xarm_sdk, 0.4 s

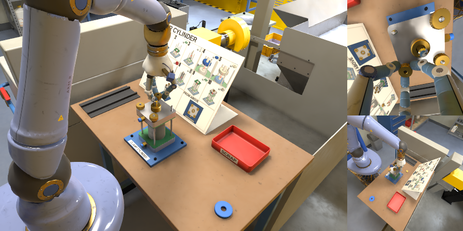R 471 91 168, 0 0 -100, -64 77 0, 21, tips 0 -18 146, 17 9 146, -17 9 146. Base. Camera 1 -407 646, 57 52 -64, 69 -72 3
arm.set_servo_cartesian([471.5, 91.5, 167.8, -180.0, -0.1, -140.6])
arm.set_gripper_position(128)
arm.move_thumb(0.0, -18.0, 145.9)
arm.move_index(16.6, 8.9, 146.2)
arm.move_middle(-16.9, 9.4, 146.1)
base.move(0.0, 0.0, 0.0)

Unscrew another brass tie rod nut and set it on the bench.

arm.set_servo_cartesian([471.6, 91.6, 175.6, -180.0, -0.1, -140.7])
arm.set_gripper_position(38)
arm.move_thumb(0.0, -10.0, 142.9)
arm.move_index(5.6, 2.9, 141.2)
arm.move_middle(-6.8, 3.6, 141.2)
base.move(0.1, -0.1, 0.0)
